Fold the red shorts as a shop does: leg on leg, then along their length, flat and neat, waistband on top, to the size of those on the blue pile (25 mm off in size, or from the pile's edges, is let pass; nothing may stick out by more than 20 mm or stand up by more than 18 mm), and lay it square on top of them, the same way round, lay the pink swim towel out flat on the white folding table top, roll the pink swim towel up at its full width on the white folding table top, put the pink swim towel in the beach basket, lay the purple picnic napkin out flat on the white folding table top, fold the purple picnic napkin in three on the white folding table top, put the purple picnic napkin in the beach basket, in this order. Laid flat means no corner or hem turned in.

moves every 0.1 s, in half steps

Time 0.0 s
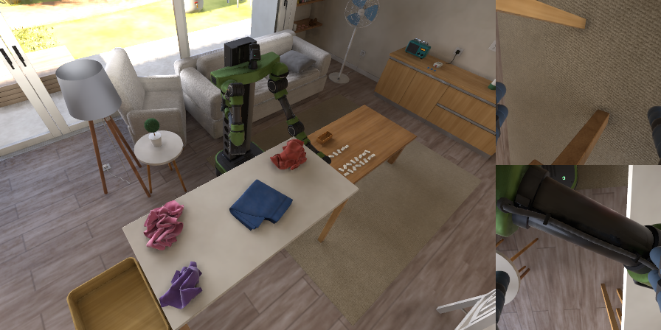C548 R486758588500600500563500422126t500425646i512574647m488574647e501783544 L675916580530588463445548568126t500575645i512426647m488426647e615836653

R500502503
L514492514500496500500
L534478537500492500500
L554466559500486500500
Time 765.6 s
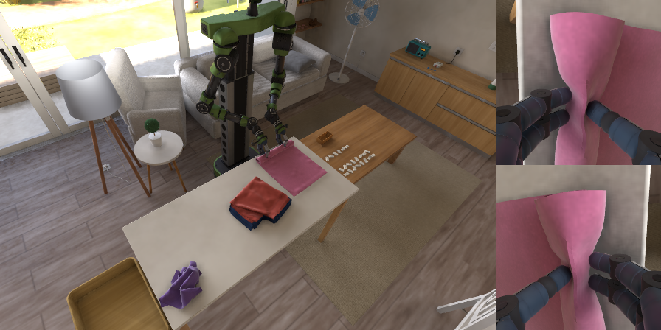C548 R550829573528588463447547571014t500485646i512517647m488516647e448764625 L585829601529588463556453432012t500515646i512486647m488485647e578768717

R506510498t500506500i500494500m500494500 L508510497t500494499i500507499m500507499
Rt500507499i500494499m500493499 Lt500494500
Rt500503499i500493499m500493499 Lt500499499i500507499m500507499
Ri500493499m500493499 Lt500500499i500508499m500507499
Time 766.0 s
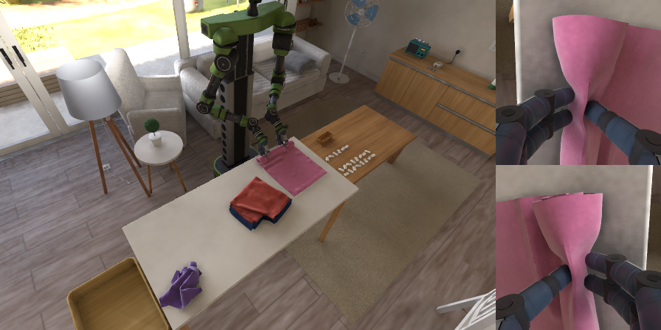C548 R551829572529588463447547571009t500487647i512515648m488512648e448765625 L585829601529588463556453432009t500514647i512488648m488488648e578768716

Ri500493499m500498499 Lm500508499
Ri500492499 Li500508499m500508499
Ri500492499m500499499 Li500509499m500508499
Ri500497498 Li500504498m500504498
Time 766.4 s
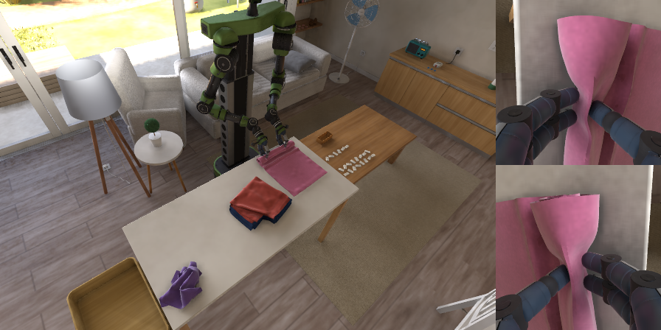C548 R551829572529588463447547571009t500485647i512512648m488512647e448765625 L585830601529588463556453432008t500518647i512492648m488492648e578768716

Rt500508497i500495497m500494498 Lt500492498i500507497m500506497
Rt500511496i500493497m500493498 Lt500489497i500507496m500507497
Lm500508497
hold
R503504500502500503500 L504504499502500503500t500491497
R504502499513500510500 L508502497513500510500
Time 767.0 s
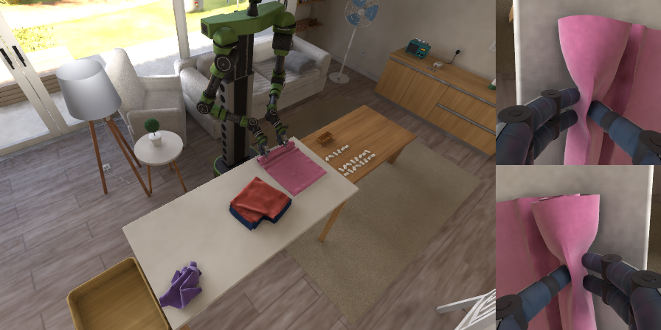C548 R551829572528589463447547571008t500486647i512512648m488511647e448765625 L585830601529589464556453431006t500517646i512493648m488493648e577768716

R508500497526500520500 L509498495525500519500
R511498494534500527500 L511496491534500527500
R511498494539500530500 L511496491538500531500
R511496494539500530500 L511496491539500533500
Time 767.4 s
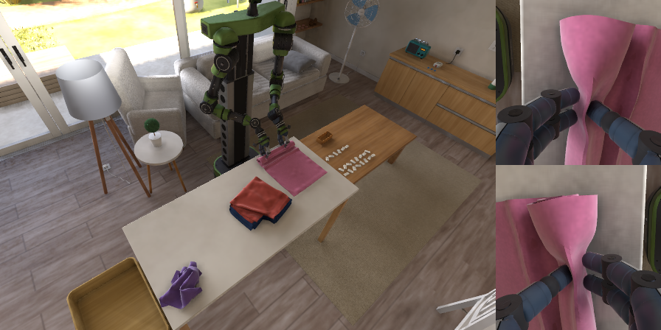C548 R551829571517596477443528577007t500487646i512512648m488511648e455767628 L586829600518596478561472426006t500516646i512493648m488493648e573769712

R509498495542498531500m500493497 L509496493539502533500
R509498495542498531500 L509496493539502533500
R509498495542498531500t500508497 L509498493540502532500
R511498494540498532500 L509498493540502532500
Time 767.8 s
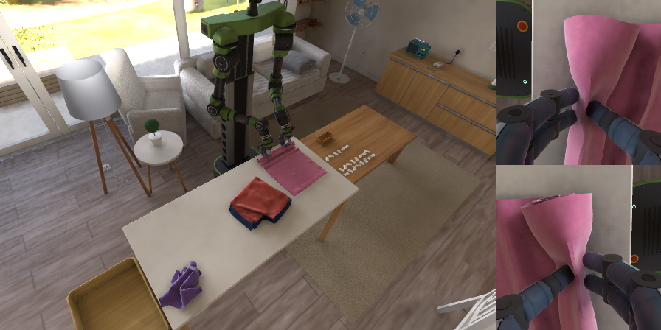C548 R552828571501600500440501580007t500488646i512512648m488512648e467771626 L587828599500600499563499423006t500515646i512492648m488493648e570772701

R511498494540498532500 L508500491540502532500
R511498494540500532500 L509500493540500532500
R509500493540500532500 L509500493539500533500
R509500493540500532500 L509500493539500533500i500509496
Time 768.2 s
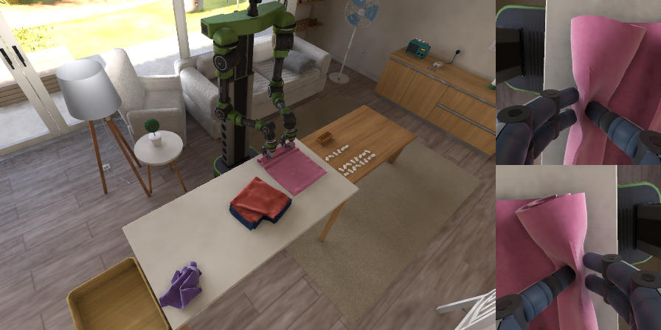C548 R552827570486597519442477578007t500489646i512512649m488512648e481773619 L587828599485597518561523425005t500515646i512492648m488492648e572773686

R509500493539500530500 L509502493539500533500
R509500493539500530500 L509502493540500532500
R508502494539500530500 L509502493540500532500
R507502492542500531500 L508502494540500532500
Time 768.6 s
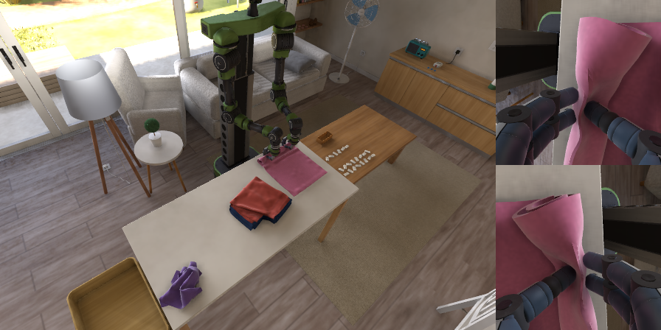C548 R553827570469585542449448568006t500489645i512513649m488513648e494772610 L587827598467585541554552434005t500514645i512492649m488492649e576772672

R508502494542500531500 L508504494538500531500
R508502491540500532500 L509504495538500531500
R508502494539500530500 L508504494538500531500
R508504494539500530500 L506504495540500532500
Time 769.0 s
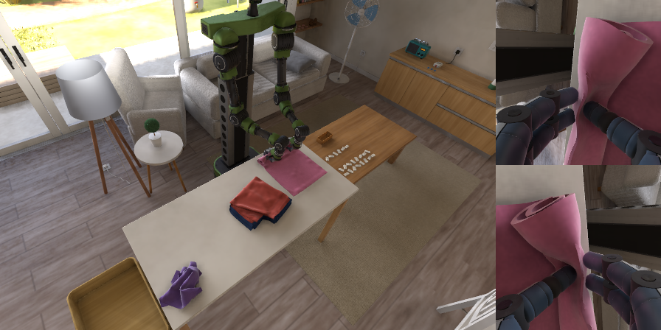C548 R554826569456567559460426554006t500490645i512513649m488513648e507769600 L588827597453568557543574447005t500513645i512492649m488491649e582768658

R506504495537500527500 L506504495536500530500
R505502496526500520500 L506504498526500520500
L504504499514500512500
hold
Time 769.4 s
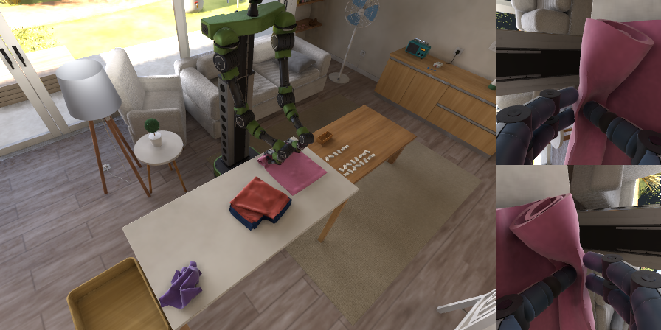C548 R554826568448550569469414540006t500490645i512513649m488513648e515765593 L588826597446551567532586461004t500513645i512492649m488491649e586763647

hold
hold
hold
L503504500499500498500
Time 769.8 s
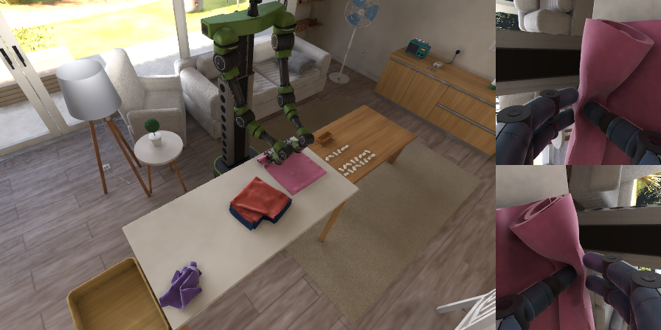C548 R554826569448550569470414540006t500490645i512513649m488513648e515765593 L588826597445550567532587461004t500513645i512492649m488491649e587763646

R505508496495500497500t500503499i500494497m500494497 L506508498493500495500t500497499i500506497m500506496
R508514494488500491500t500495500i500502498m500502498 L508512494488500491500t500504500i500496498m500497498
R511518491483500488500t500487500i500510498m500510498 L511516491483500488500t500511501i500486498m500487498
R513516490480500485500t500485500i500512498m500512499 L511518491480500485500t500513501i500485498m500485498
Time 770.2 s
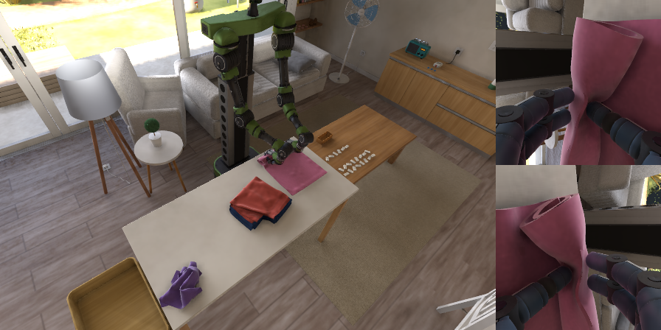C548 R554827568450555567467417544013t500485645i512515647m488515647e514766594 L589827596448556565535583457012t500516645i512488647m488487648e586764648

R511510491474500480500t500486500i500512499m500512499 L509512493474500480500t500512501i500485499m500486498
R508502494467500475500t500490500i500506500m500506500 L508502494469500474500t500509500i500492500
R506496495461500470500t500495500i500502500m500502500 L505496496462500469500t500505500i500497500m500497500
R505492496459500471500t500496501 L503494498462500469500
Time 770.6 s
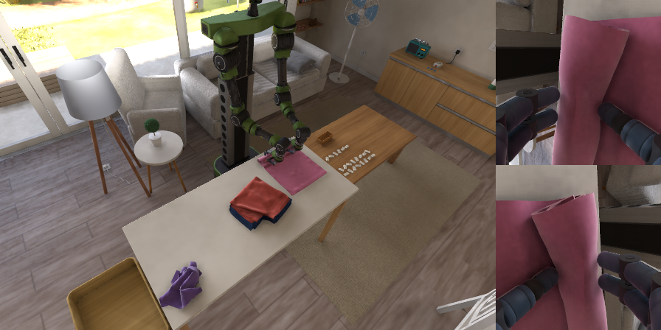C548 R556828566460574554455433559036t500473645i512526647m488526646e507769600 L590828595458574552547567442036t500527645i512474647m488474646e582768657

R505494496470500478500t500501500i500498500m500499500 L503496498471500477500t500501500m500499500
Rt500506499i500496499m500496499 Lt500495499i500503499m500502499
R504502499 Lt500493498i500504499m500503499
Rt500505499i500497499
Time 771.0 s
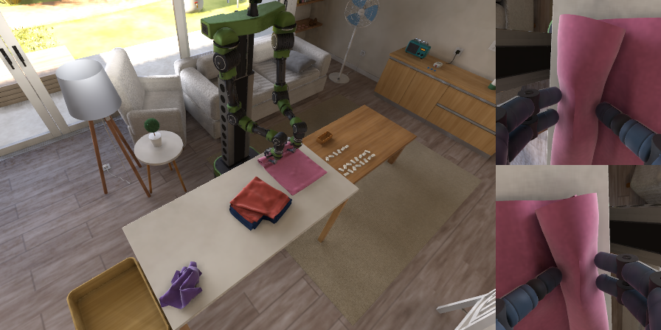C548 R556827566466582546451443565030t500476644i512523646m488523646e501771605 L591828594464582545552557436032t500525645i512476646m488475646e579770664

Ri500498500m500498500 Lt500502501i500499501m500500501
Rt500501500 L503502500t500500501i500501501m500501501
Rt500500501 Lt500499500i500501500m500501500
Rt500499501 Lt500498500
Rm500500501
R506502495491500495500t500498501i500502501m500502501 L506502495491500495500t500502500i500499500m500499500
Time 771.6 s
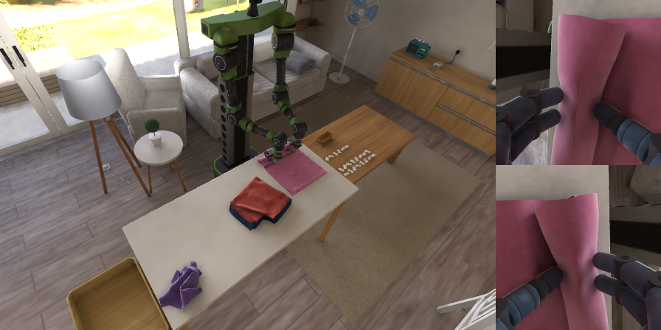C548 R556827566466582546451443565027t500477645i512521646m488522646e501771605 L591828594464582545552557436028t500522645i512478646m488477646e579770664

R510498490479500486500t500492501i500509501m500508501 L510498490479500483500t500508501i500492501m500493501
R514494486467500475500t500486500i500514500m500514500 L514494486467500475500t500515501i500486501m500487501
R516492485462500471500t500485500i500514500m500514500 L516492485462500469500t500515501i500485501m500487501
R516490482461500470500i500510500 L519490482461500470500t500510500i500490500m500491500
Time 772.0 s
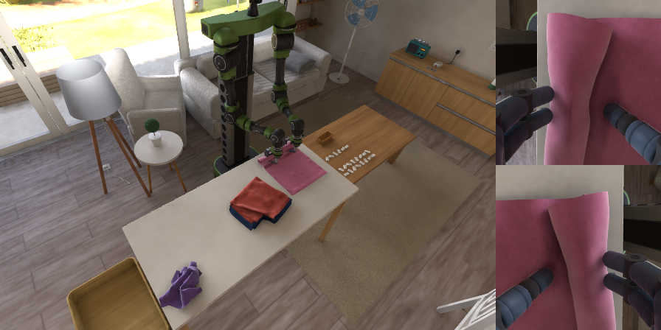C548 R558827564475591534445458573050t500466646i512533647m488533647e495772610 L592827592474591532557541429050t500535646i512467647m488467647e576772671

R519490480463500473500t500495500 L519492480465500472500
R523490477466500476500 L521492478467500475500
R523492477469500476500 L523492477469500476500
R523492477469500476500 L523492477469500476500
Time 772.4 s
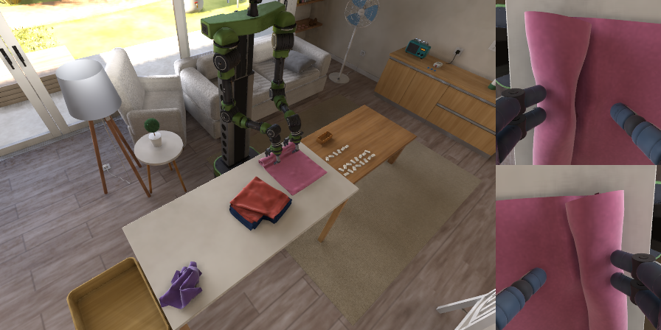C548 R561825560489598515441482579059t500461646i512538647m488537647e488773615 L596825588488598514562518424059t500539645i512462647m488462647e573773679

R519492480469500476500 L521492478470500475500
R521492478469500476500 L521492478470500475500
R521494478469500476500 L521492478470500475500
R519494482475500481500 L516494482475502481500
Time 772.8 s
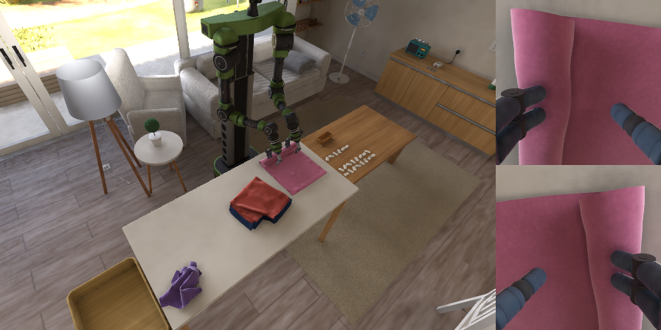C548 R564823556502600497440503580059t500461646i512538647m488537647e483773619 L599823584502600497563496423060t500539645i512462647m488462647e572773685

L511498489
hold
R504504499 L506504498498500497500
hold
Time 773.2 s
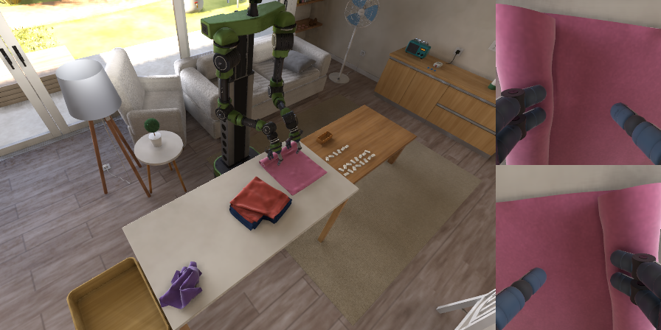C548 R566822554507599491440512579059t500461646i512538647m488537647e481773620 L600822582507599490562488423060t500539645i512462647m488462647e571773688

hold
R503504500500500500500
hold
hold
L496482508495500497500
